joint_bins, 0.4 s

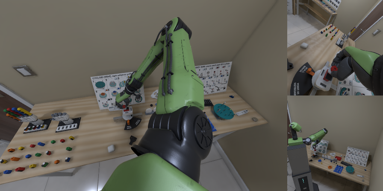R joints -50 116 115 1 82, 406 -311 192, -2 -2 -100, 73 68 -3, 15, tips 13 32 123, 24 61 125, 6 63 125, -10 43 56. Torso joints 806. Base. Head -58 50. Camera 89 -65 757, 34 -54 -77, -85 -53 0

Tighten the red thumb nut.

129 124 130 123 137 0 129 128 128 128 127 127 128 128 128 128 128 128 128 128 128 128 128 128
